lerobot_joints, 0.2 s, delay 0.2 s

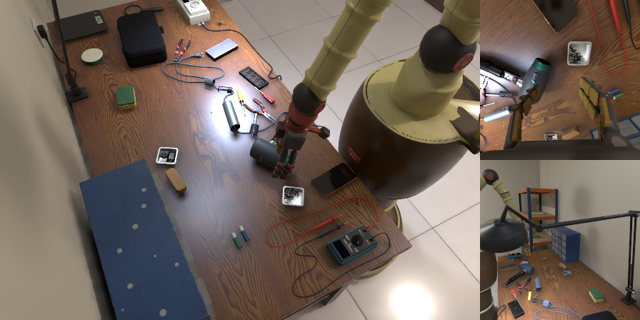R joints 5 2 49 109 -16 13 41, 456 -56 120, 13 -7 -99, 51 86 0, 88. Torso joints 256. Camera 847 437 1020, -26 -50 -82, -90 44 1
{"j1.pos": 5.2, "j2.pos": 1.9, "j3.pos": 48.8, "j4.pos": 109.2, "j5.pos": -16.4, "j6.pos": 12.6, "j7.pos": 41.3, "grip.pos": 66, "t1.pos": 255.7}

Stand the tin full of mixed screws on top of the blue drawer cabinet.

{"j1.pos": -6.2, "j2.pos": -1.0, "j3.pos": 59.9, "j4.pos": 103.7, "j5.pos": -25.4, "j6.pos": 11.4, "j7.pos": 63.2, "grip.pos": 66, "t1.pos": 255.6}
